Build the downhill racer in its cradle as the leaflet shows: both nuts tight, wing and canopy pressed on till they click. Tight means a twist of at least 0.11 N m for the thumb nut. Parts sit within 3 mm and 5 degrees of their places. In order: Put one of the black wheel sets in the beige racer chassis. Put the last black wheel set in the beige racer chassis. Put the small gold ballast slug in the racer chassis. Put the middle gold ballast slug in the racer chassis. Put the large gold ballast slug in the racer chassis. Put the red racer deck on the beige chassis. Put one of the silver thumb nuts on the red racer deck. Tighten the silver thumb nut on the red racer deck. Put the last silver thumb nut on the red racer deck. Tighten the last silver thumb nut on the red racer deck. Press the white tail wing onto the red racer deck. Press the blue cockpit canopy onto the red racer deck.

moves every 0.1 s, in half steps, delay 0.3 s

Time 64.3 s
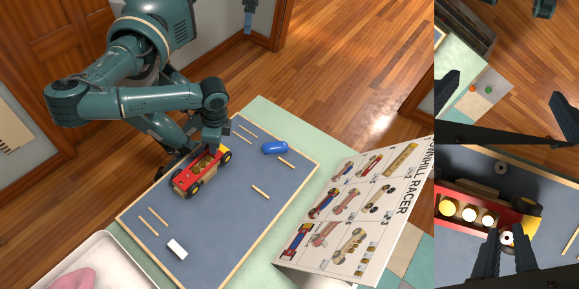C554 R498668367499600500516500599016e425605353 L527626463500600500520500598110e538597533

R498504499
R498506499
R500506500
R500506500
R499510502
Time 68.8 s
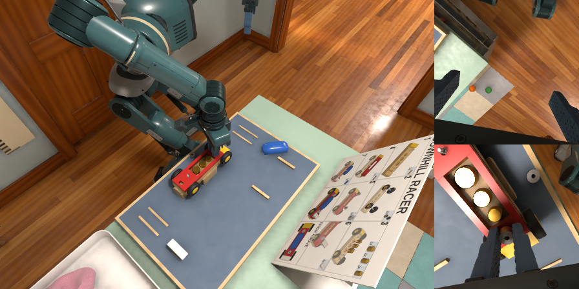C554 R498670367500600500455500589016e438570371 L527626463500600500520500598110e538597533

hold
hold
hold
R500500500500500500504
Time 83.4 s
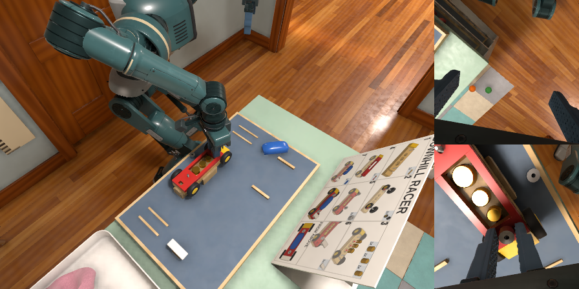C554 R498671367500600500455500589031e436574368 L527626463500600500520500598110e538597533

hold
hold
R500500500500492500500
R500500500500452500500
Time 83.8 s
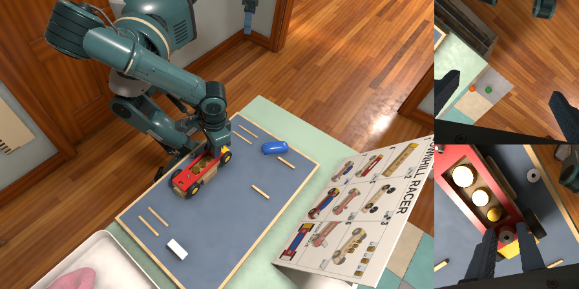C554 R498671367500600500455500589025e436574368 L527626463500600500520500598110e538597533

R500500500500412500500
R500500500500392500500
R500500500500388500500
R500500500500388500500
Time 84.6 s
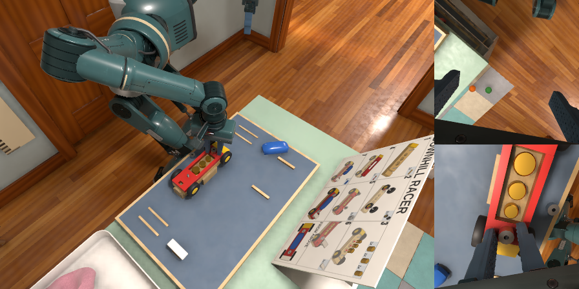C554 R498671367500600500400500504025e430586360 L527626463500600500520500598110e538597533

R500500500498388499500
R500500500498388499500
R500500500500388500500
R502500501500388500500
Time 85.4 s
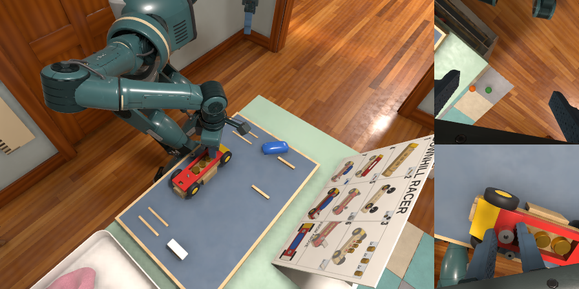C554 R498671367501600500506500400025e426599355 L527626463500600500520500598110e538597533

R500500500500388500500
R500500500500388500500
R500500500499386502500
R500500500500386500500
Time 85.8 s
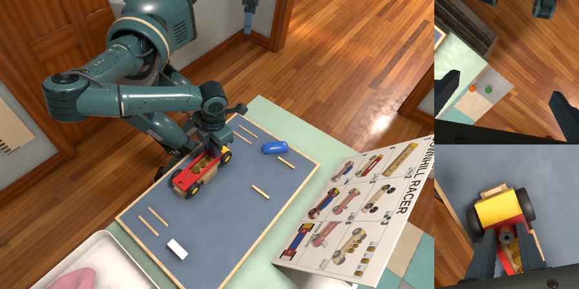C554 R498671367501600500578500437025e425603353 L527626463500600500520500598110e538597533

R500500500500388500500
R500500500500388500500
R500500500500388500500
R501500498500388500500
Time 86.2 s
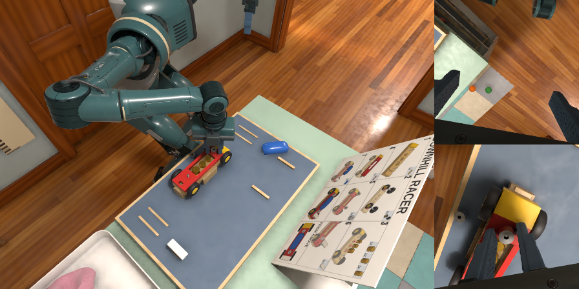C554 R498671367500600501599500516025e425606353 L527626463500600500520500598110e538597533

R500500500500396500500
R500502500500434500500
hold
R500500500500496500500
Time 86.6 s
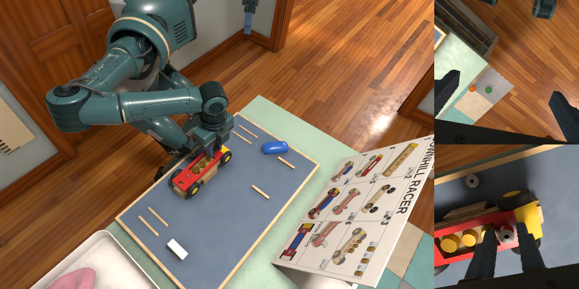C554 R498671367500600501555500584025e425609352 L527626463500600500520500598110e538597533

R500498500500500500486
hold
R500500500
hold
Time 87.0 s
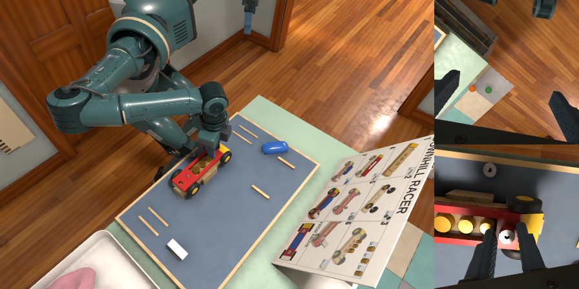C554 R498671367500600501537500593025e425609352 L527626463500600500520500598110e538597533

R500500500500508500500
R500500500500546500494
R500502500500588500500
R499502502500608500500e499482504
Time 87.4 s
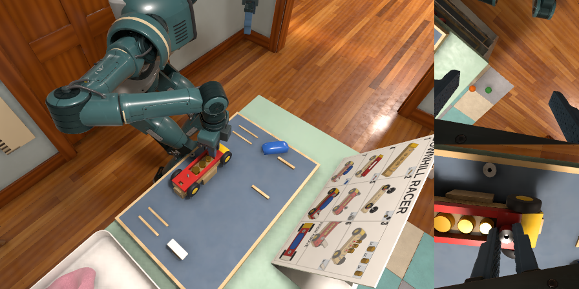C554 R498671367500600501538500593016e425609352 L527626463500600500520500598110e538597533

R499502502500612500500
R499502502500612500500
R499502502500612500500
R499502502500612500500
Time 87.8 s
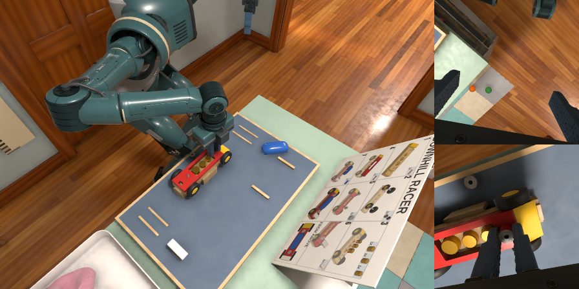C554 R498671367500600500586500552016e425606353 L527626463500600500520500598110e538597533

R499500502502612501500
R500500500502612501500
R500500500500612500500
R500500500500614500500
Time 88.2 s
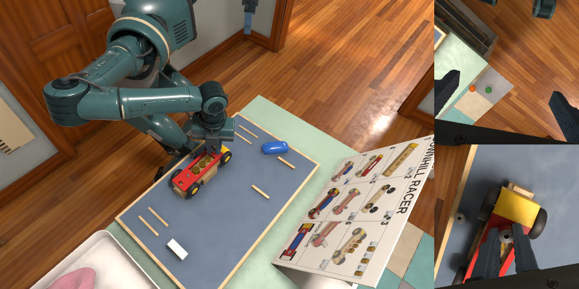C554 R498671367500600500596500471016e425603353 L527626463500600500520500598110e538597533

R500500500500614500500
R500500500500612500500
R501500498500612500500
R500500500500612500500
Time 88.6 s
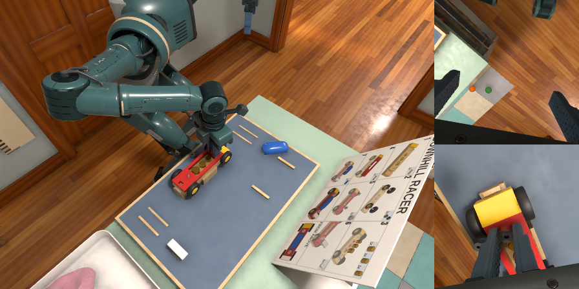C554 R498671367500600500543500410016e426600355 L527626463500600500520500598110e538597533

R500500500500612500500
R500500500500614500500e509466513
R501500498500614500500
R501500498500612500500
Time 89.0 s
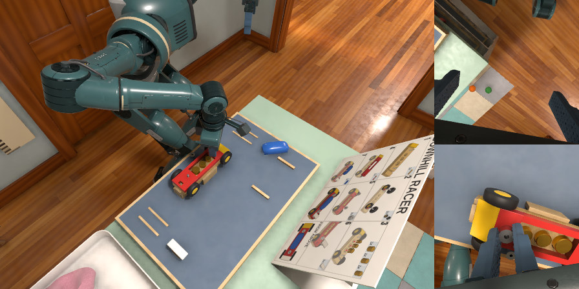C554 R498671367500600500462500407016e427595356 L527626463500600500520500598110e538597533

R499500498500612500500
R499500498500612500500
R498502499499612502500
R498502499499614502500
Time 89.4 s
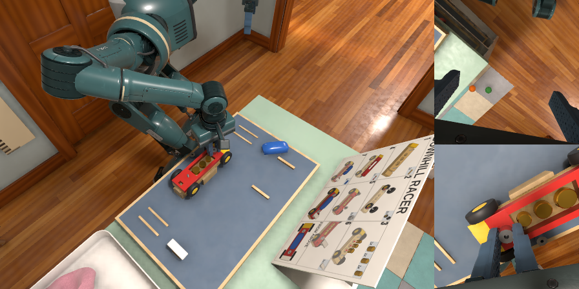C554 R498671367500600500406500466016e429588359 L527626463500600500520500598110e538597533

R498502499500614500500
R498502499500612500500
R498502499499604502500
R498502499499566502500
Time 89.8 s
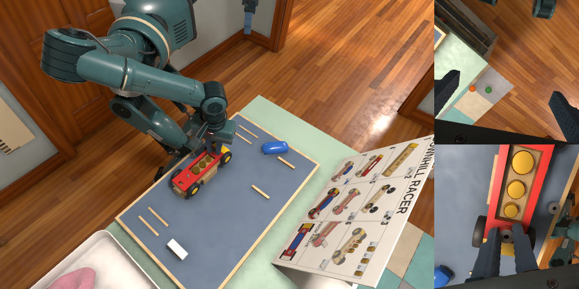C554 R498671367500600500412500548016e432580363 L527626463500600500520500598110e538597533

R498502499500524500500
hold
hold
R498502499502500501515
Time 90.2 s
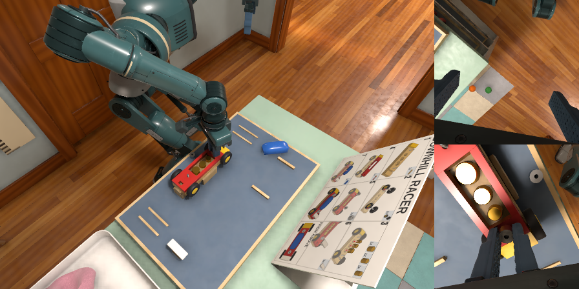C554 R498671367500600499453500589016e435575367 L527626463500600500520500598110e538597533

R498502499502500501509
R498500499
hold
R499500502500476500500
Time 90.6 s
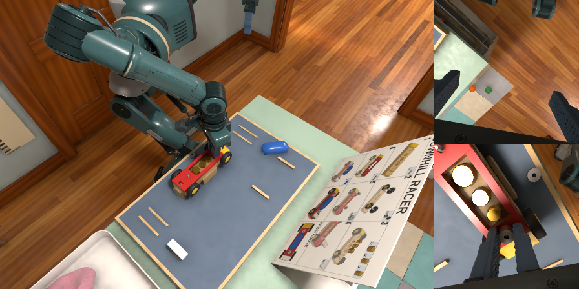C554 R498671367500600500456500590025e435575367 L527626463500600500520500598110e538597533

R500502500500434500500
R500500500498406499500
R500498500498398499500
R500500500500396500500
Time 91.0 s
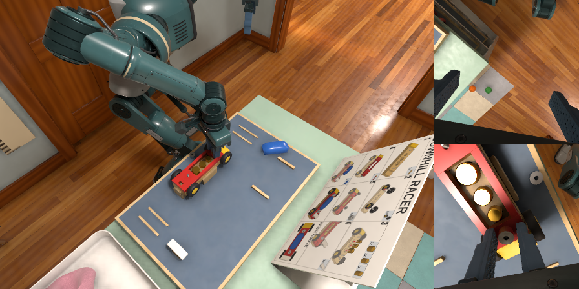C554 R498671367500600500444499583025e435575366 L527626463500600500520500598110e538597533

R502500501500396500500
R502500501500396500500
R500500500500396500500
R501500498500396500500
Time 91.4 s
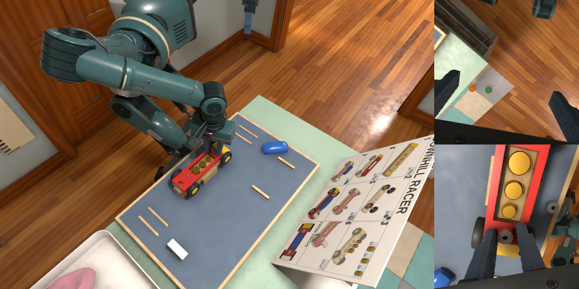C554 R498671367500600500401500512025e430585361 L527626463500600500520500598110e538597533

R501500498500396500500
R500500500500396500500
R500500500500396500500
R500500500500396500500
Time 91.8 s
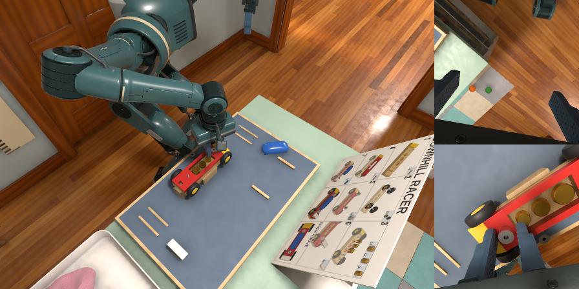C554 R498671367500600500421500439025e428592357 L527626463500600500520500598110e538597533

R500500500498396499500
R499500502500396500500
R500500500500396500500
R500500500500396500500
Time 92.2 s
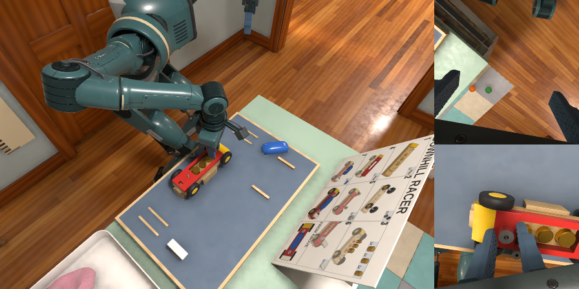C554 R498671367500600500486500401025e426597355 L527626463500600500520500598110e538597533

R499500502500396500500
R500500500500396500500
R500502500500396500500
R500502500500396500500
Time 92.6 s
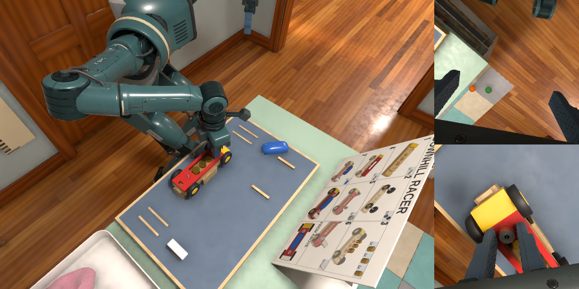C554 R498671367500600500560500420025e425602354 L527626463500600500520500598110e538597533

R500500500500396500500
R500500500500396500500
R500500500500396500500
R500500500500420500500
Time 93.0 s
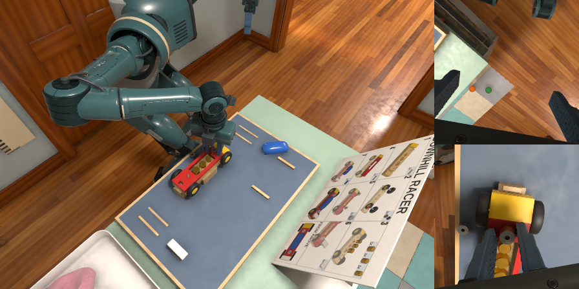C554 R498671367500600500597500475025e425604353 L527626463500600500520500598110e538597533

R500500500500460500500
hold
hold
R500500500500500500486
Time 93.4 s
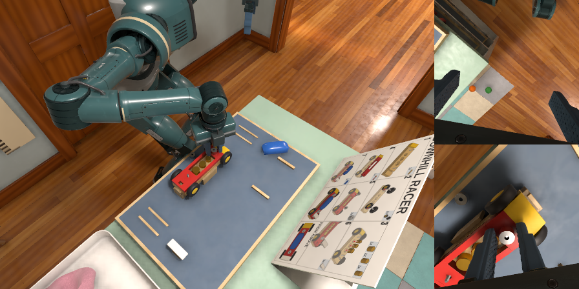C554 R498671367500600501592500539025e425607353 L527626463500600500520500598110e538597533

hold
hold
hold
R500500500500524500500
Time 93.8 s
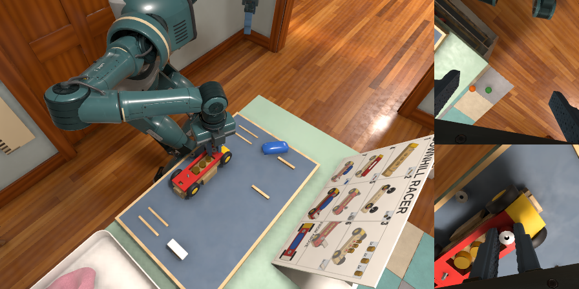C554 R498671367500600501592500540017e425607353 L527626463500600500520500598110e538597533

R500500500500564500494
R500500500500592500500
R498500499500600500500
R498500499500602500500e505482505
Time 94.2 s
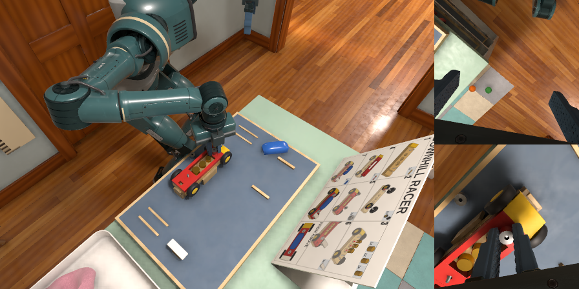C554 R498671367500600501598500519016e425606353 L527626463500600500520500598110e538597533

R498500499500602500500
R498500499500602500500
R498500499500602500500
R500500500500604500500
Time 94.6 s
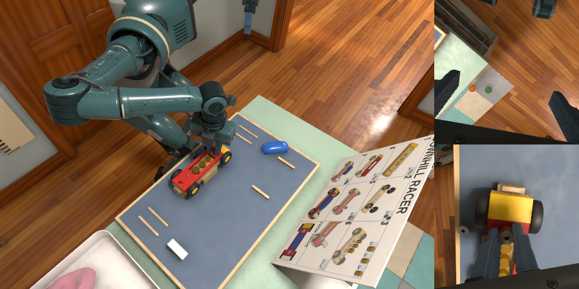C554 R498671367501600500585499447016e425603354 L527626463500600500520500598110e538597533

R500500500500604500500
R500500500502602501500
R500500500500602500500
R498500499500602500500e506472510
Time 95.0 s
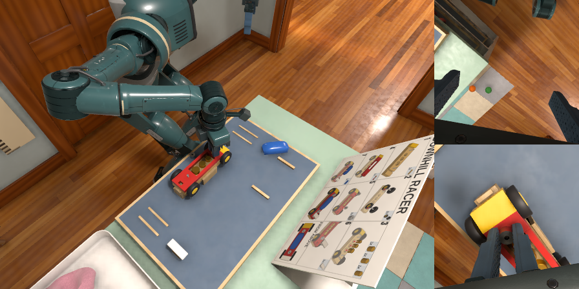C554 R498671367501600500524499403016e426600354 L527626463500600500520500598110e538597533

R498500499500602500500
R498500499500580500500
R500500500500540500500
hold
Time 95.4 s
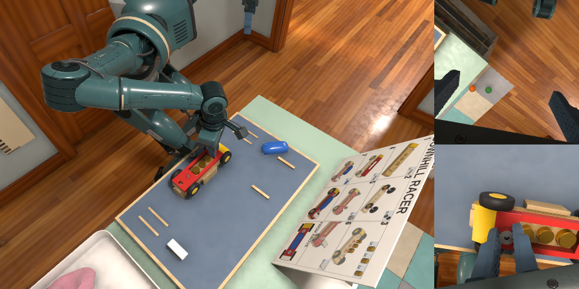C554 R498671367501600500451500413016e427595356 L527626463500600500520500598110e538597533

hold
R500500500500544500500
R500500500500590500500
R500500500500610500500
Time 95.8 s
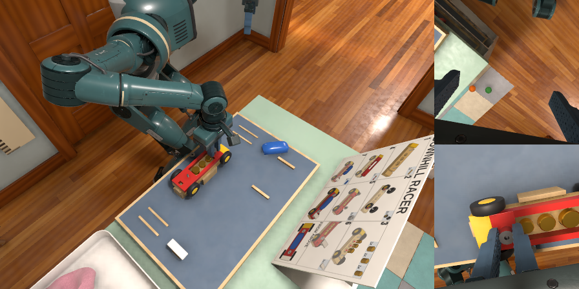C554 R498671367501600499436500423016e427593357 L527626463500600500520500598110e538597533

R500500500500612500500
R500500500500612500500
R499500502502606501500
R500500500500568500504
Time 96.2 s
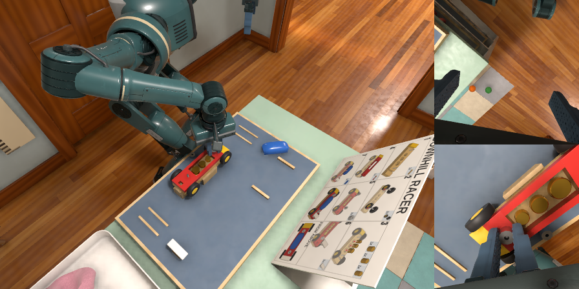C554 R498671367500600499401500485017e429588359 L527626463500600500520500598110e538597533

hold
R500500500500504500500
hold
hold
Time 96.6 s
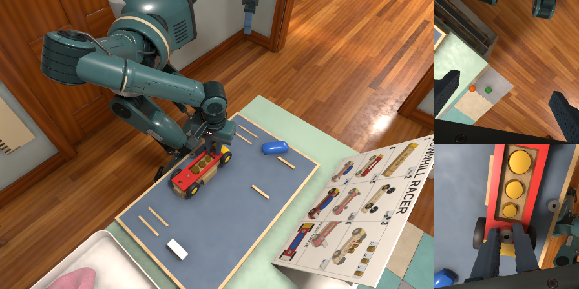C554 R498671367500600499406500535017e431584361 L527626463500600500520500598110e538597533

hold
R498500499500544500500e509480513
R498500499500580500500
R499500502500562500504
R499500502
hold
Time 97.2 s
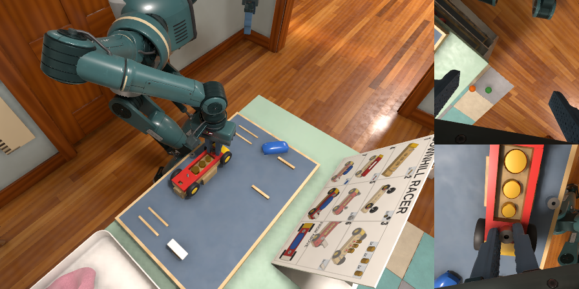C554 R498671367500600499416500554017e432580363 L527626463500600500520500598110e538597533

hold
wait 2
R498500499501500502515
R498500499501500502508
R500498500500500500500
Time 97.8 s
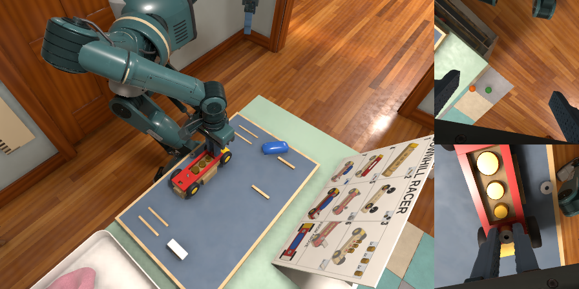C554 R498671367500600499427501568017e433579364 L527626463500600500520500598110e538597533

hold
R500486500
R500466500500498500500
R498456501500484500506
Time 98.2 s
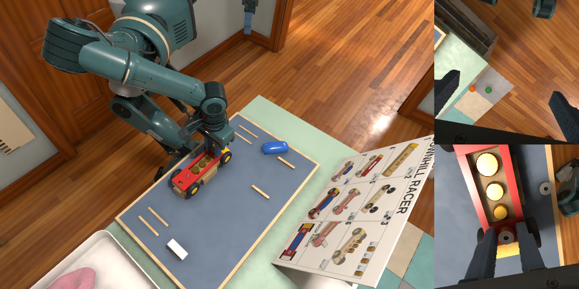C554 R498671367499600500427500569025e433579364 L527626463500600500520500598110e538597533

R491466504500464500500
R482484504500442500500
R478496506500422500500
R477500508500410500500
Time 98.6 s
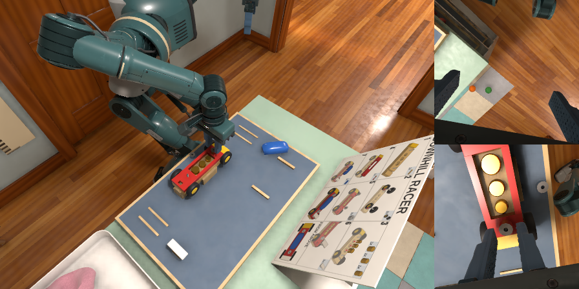C554 R498665367500600500424500565029e430578365 L527626463500600500520500598110e538597533

R475502508500406500500
R473502507500406500500
R473502507500406500500
R473500507499406502500
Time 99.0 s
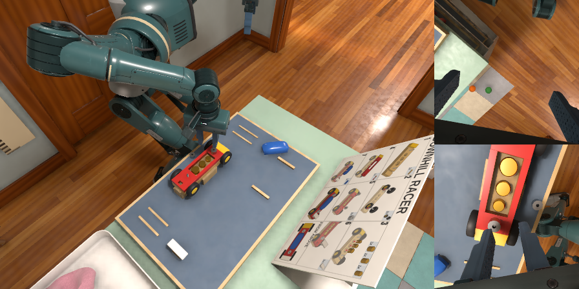C554 R493663369500600500400500508031e421584364 L527626463500600500520500598110e538597533

R473500507499406502500
R474504505500406500500
R476508506500406500500
R478526506500418500500
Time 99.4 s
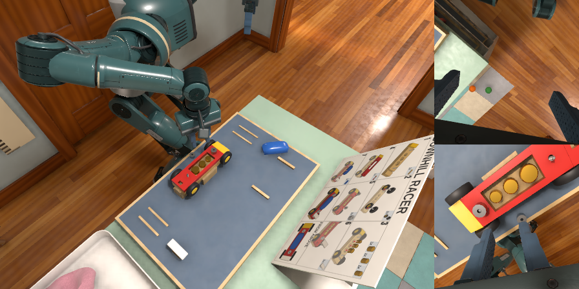C554 R487663371500600500419500442031e414588363 L527626463500600500520500598110e538597533

R480552505500436500500
R485566502500456500500
R494564500500478500500
R498548501500492500500
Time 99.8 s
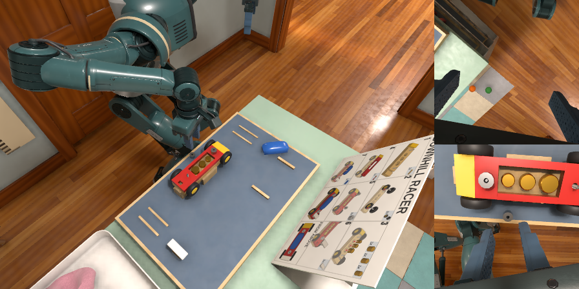C554 R482668372501600500469500405031e410592364 L527626463500600500520500598110e538597533

R499522502
R500504500
hold
hold
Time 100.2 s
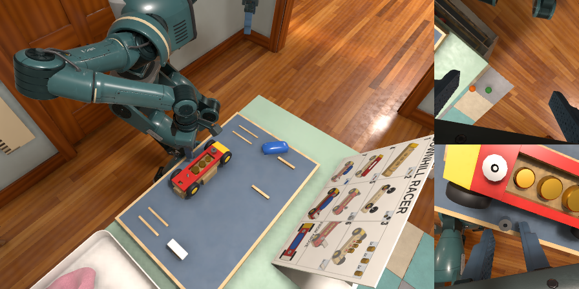C554 R480680372500600500485500401031e412594361 L527626463500600500520500598110e538597533

hold
R500512500
R500522500
R502526501
R502522501
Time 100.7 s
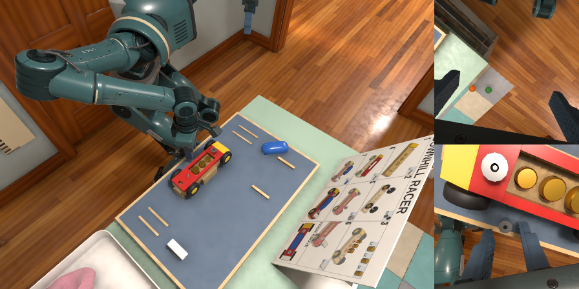C554 R481680372501600500484500401031e413594361 L527626463500600500520500598110e538597533

R502514501
hold
hold
R499500502500500500481
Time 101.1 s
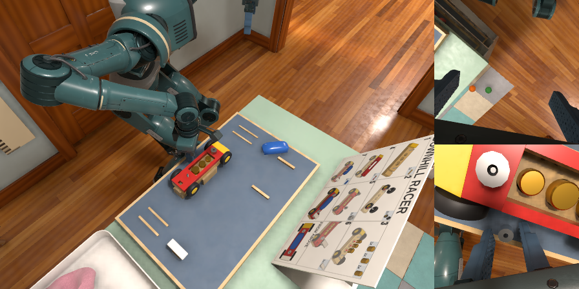C554 R481685372501600500484500401031e415596360 L527626463500600500520500598110e538597533

hold
R500500500
hold
hold
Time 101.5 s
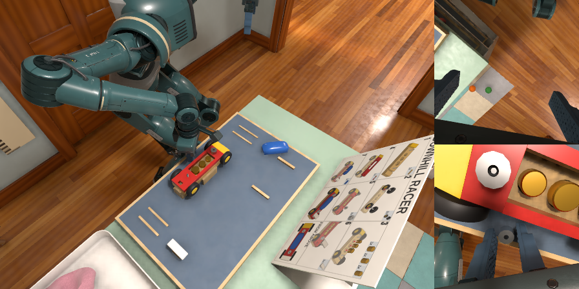C554 R481685373501600500484500401020e415596359 L527626463500600500520500598110e538597533

hold
R500472500
R501444498
R501424498500494500500
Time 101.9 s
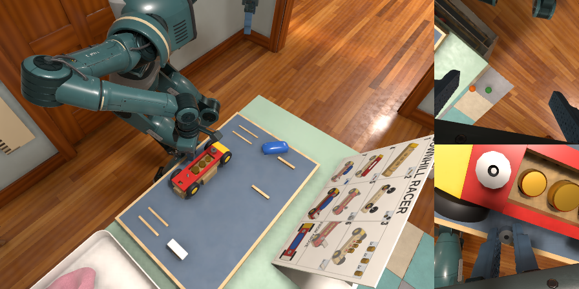C554 R481685373501600500484500401016e415596359 L527626463500600500520500598110e538597533

R499420496500486500500
R499440487500466500500
R499466481499444502500
R500486477499426502500
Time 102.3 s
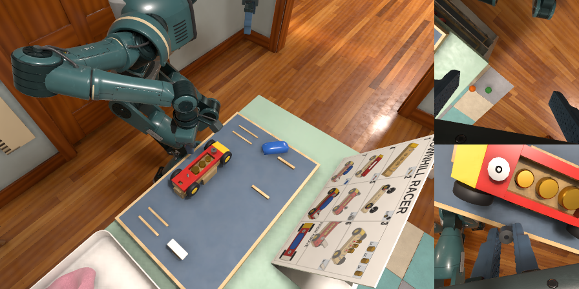C554 R481670372501600500489500401016e410592364 L527626463500600500520500598110e538597533

R499496473500414500500
R500500471500410500500
R500500471500410500500
R500500471500408500500
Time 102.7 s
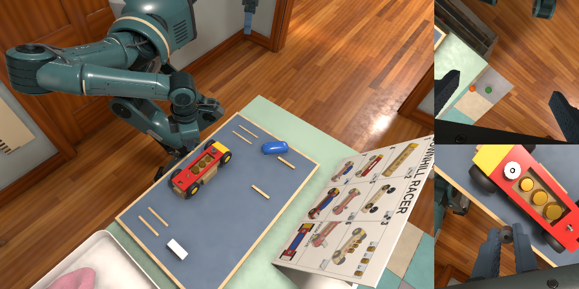C554 R481666367501600500540500408016e407594364 L527626463500600500520500598110e538597533

R499502473500408500500
R500502471500408500500
R500500471498408501500
R500500471498408499500
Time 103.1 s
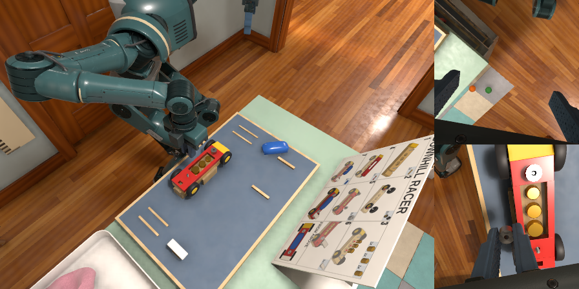C554 R480666361501600501588500453016e406597363 L527626463500600500520500598110e538597533

R500500471500408500500
R499500473500408500500e500520494
R499500473499408502500
R500500471500412500500
